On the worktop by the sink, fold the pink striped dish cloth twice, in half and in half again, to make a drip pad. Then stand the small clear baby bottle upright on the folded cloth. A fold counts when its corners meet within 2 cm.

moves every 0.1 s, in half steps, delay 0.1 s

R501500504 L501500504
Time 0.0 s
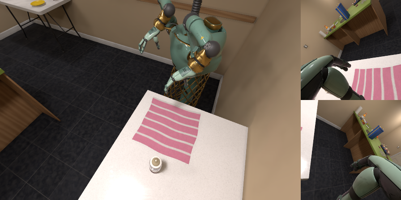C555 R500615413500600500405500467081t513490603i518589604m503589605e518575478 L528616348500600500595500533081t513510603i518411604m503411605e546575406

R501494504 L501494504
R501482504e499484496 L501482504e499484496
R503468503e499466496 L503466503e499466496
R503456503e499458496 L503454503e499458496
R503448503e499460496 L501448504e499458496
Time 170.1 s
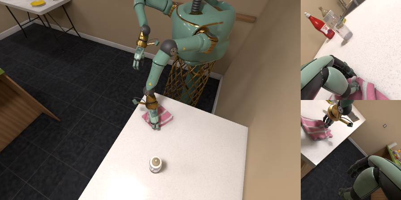C555 R484645415500600500449500414036t513515604i518564605m503564605e487578485 L503675331497600500463499593010t514471603i518449605m503447604e520587377

hold
Lm500502500
hold
Li500500501
Lm500501500
Lt499505501i500497500m500497500
Lt499507501i500494500m500494500
Lt499508501i500493500m500493500
Lt499508501m500494500
Lt500508501m500495500
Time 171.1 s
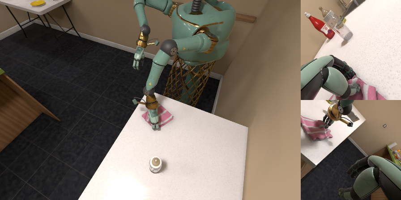C555 R484645415500600500449500414036t513515604i518564605m503564605e487578485 L503675331497600500463499593019t513475604i518443605m503444605e520587377

Lt500508501
Lt500508501m500497501
Lt500513501i500495500m500493501
Lt500513501m500493501
Lt500512501m500493500
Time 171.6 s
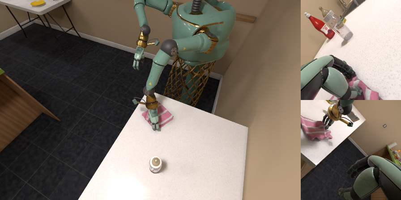C555 R484645415500600500449500414036t513515604i518564605m503564605e487578485 L503675331497600500463499593034t513484604i518438605m503436605e521587377

hold
Lt500512500i500494500m500492500
L502502506t500512499
Li500496500
L501502504i500501500m500496500
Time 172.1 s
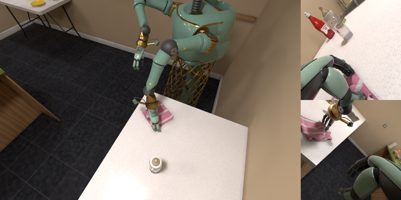C555 R484645415500600500449500414036t513515604i518564605m503564605e487578485 L503675331497600500463499593051t513495604i518433605m503430605e521587377

Lt500490500i500506500m500502500
L503502503t501479500i500511499m500506500
Lt501474498i500513498m500508500
Li500510498m500508499
L503504501t500491498m500507499
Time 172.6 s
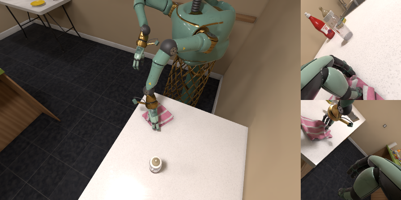C555 R484645415500600500449500414036t513515604i518564605m503564605e487578485 L503675331497600500463499593022t513475603i518445604m503436605e520587377

Lt500499500i500502500m500506500
Lt500503501i500500501
Lt500504501
hold
Lt499504501m500501501
L502502506
L501498504t499504501i500499501
L501498504
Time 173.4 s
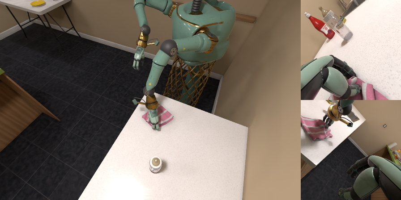C555 R484645415500600500449500414036t513515604i518564605m503564605e487578485 L503675331497600499463500593019t513476603i518447604m503442605e520587377

L502498506m500501500
L504496505i500501500
L503488503
L503476503
L504462507
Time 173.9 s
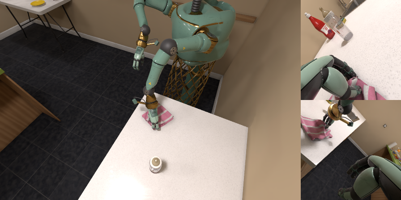C555 R483645415500600500449500414036t513515604i518564605m503564605e487577486 L503674331497600500463499593022t513479604i518447605m503442605e521586378

L505452513t500506500i500490500m500494500
L504448518t500511500i500485500m500489500
L503454520
L504466518
L503482509
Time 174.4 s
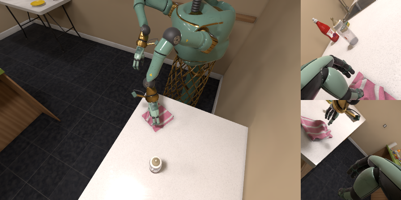C555 R484645415500600500449500414036t513515604i518564605m503564605e487577486 L503662333497600499463499593041t512487604i518434605m503434605e523575381

hold
hold
hold
Le504506486
L504500505e513504470
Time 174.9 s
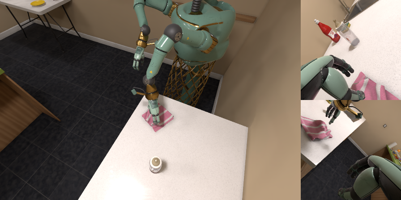C555 R483645415500600500449500414036t513515604i518564605m503564605e487577485 L503660334497600500463499593046t512490604i518432605m503432605e524573380

Le521506457
Le525510451
Le531514447
Le531520447
Le530526452
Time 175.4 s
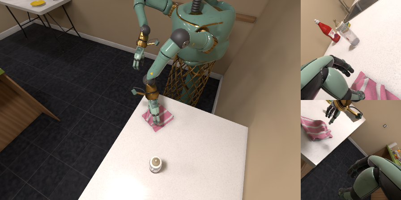C555 R484645415500600500449500414036t513515604i518564605m503564605e487577485 L503660334497600500463499593046t512490604i518432605m503432605e532574368

Le529532454
L502500506e529538456
Le527540461
L506498506500504500500e524532471
L513496514500512500500e519514483
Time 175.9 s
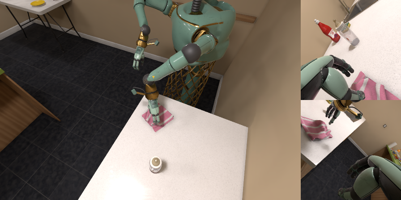C555 R483645415500600500449500414036t513515604i518564605m503564605e487577486 L503660334497600500463500593046t512490604i518432605m503432605e540581358

L523494524500520500500
L529492530499526498500
L533492535499528498500
L534494537499530498500
L533494535501530497500e532498487
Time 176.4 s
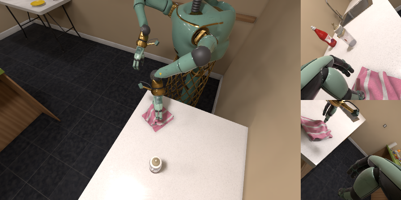C555 R484645415500600500449500414036t513515604i518564605m503564605e487577486 L509658340498600499482500598046t512490604i518432605m503432605e548579354

L530494532501528497500e532502487
L526494527499524498500e523500492
L520496523499518498500
L514496516501512497500
hold
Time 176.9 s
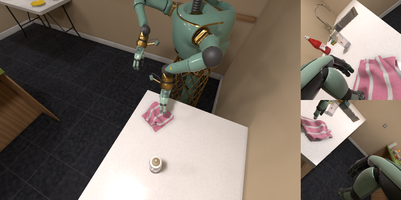C555 R484645415500600500449500414036t513515604i518564605m503564605e487577486 L516657348499600499506501600046t512490604i518432605m503432605e556578352

hold
hold
L502510506497486499500t500507500i500493500m500493500
L499518509497472499500t500512500i500488500m500488500
L496522512498466501500
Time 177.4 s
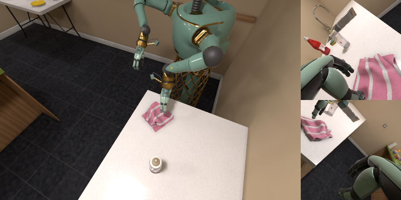C555 R484645415500600500449500414036t513515604i518564605m503564605e486578486 L516658349500600499504500600048t512491604i518431605m503430605e555578352

L498522511496464501500
L499526511496466501500t500502500
L499530509498470501500
L500536506500482500500
L502538506
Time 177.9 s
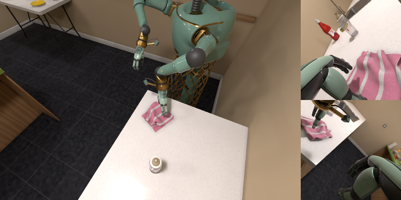C555 R483645415500600500449500414036t513515604i518564605m503564605e487577486 L515665351501600497473503596069t512501604i518420605m503420605e542583356

L503524503500500500500
L503508501
hold
hold
hold
hold
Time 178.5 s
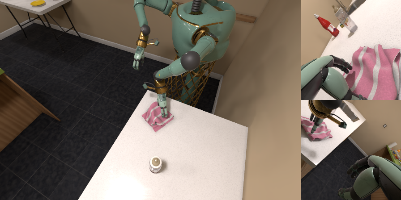C555 R484645415500600500449500414036t513515604i518564605m503564605e487577486 L515671351501600497471503596069t512501604i518420605m503420605e539586357

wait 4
L501504504
L501508504
L503508503
L503508501
L503508501
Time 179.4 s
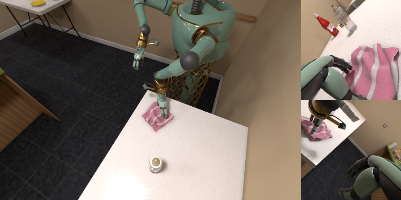C555 R483645415500600500449500414036t513515604i518564605m503564605e487577486 L515672351501600497471503596069t512501604i518420605m503420605e539587357

L503508503
L503508503
L501508504
L501508502
L501508502
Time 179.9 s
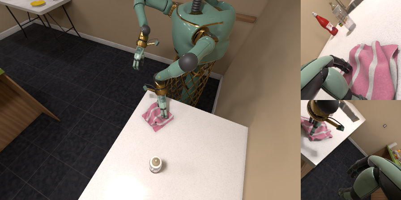C555 R484645415500600500449500414036t513515604i518564605m503564605e487577486 L515674351501600497470503595069t512501604i518420605m503420605e538589357

L503510503
L503500501t501500501
L503498501
hold
hold
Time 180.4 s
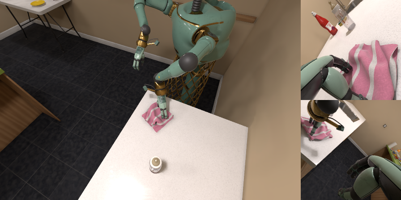C555 R484645415500600500449500414036t513515604i518564605m503564605e487578485 L515675351501600498470502596070t513502605i518420605m503420605e538589357

hold
hold
Lt500499500
hold
hold
L494502508t500499499
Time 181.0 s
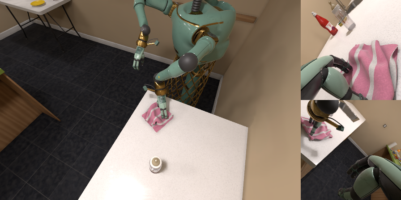C555 R484645415500600500449500414036t513515604i518564605m503564605e487577485 L515675351501600498470502596069t513502605i518420605m503420605e538589357

L480502515498498501500
L470502523498494501500
L463502528500494500500t502501500
L459502529500494500500t502502500
L459502529498494501500
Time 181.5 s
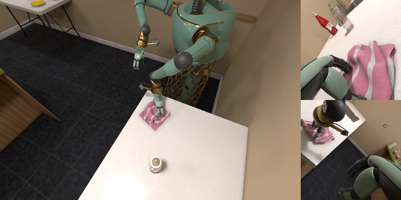C555 R484645415500600500449500414036t513515604i518564605m503564605e486578485 L508675355501600498467503594068t512500604i518420605m503420605e531591363

L463502528498494501500
L468502524500494500500t502502500
L479504518
L491502510t503502500
Lt503502501
